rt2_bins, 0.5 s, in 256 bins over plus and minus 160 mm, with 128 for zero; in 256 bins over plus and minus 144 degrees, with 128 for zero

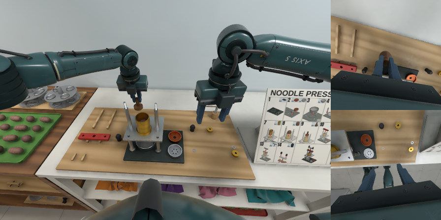R 383 -169 241, -1 -1 -100, 4 -100 1, 60. L 603 75 157, 18 -2 -98, -11 -99 0, 15. Base. Camera 112 -8 538, 73 -7 -68, -9 -100 0

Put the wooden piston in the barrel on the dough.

0 128 128 128 128 128 128 115 115 125 143 128 128 168 234 128 128 128
